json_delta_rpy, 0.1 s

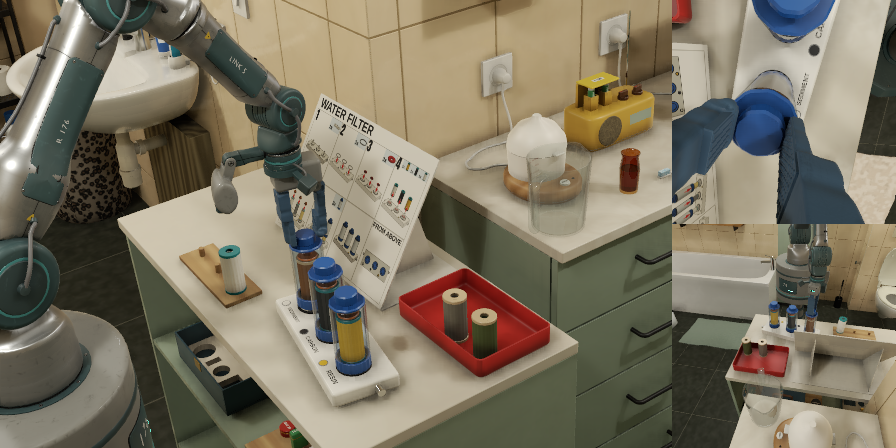R 444 323 966, 1 0 -100, -98 -17 -1, 36. Base. Camera 394 -1164 1838, 7 86 -50, 99 -14 -10

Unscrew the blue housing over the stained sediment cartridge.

{"arm": {"position": {"x": 2.4, "y": -3.3, "z": 0.0}, "rotation": {"roll": -0.1, "pitch": -0.1, "yaw": 12.8}, "grip": 0.30}}
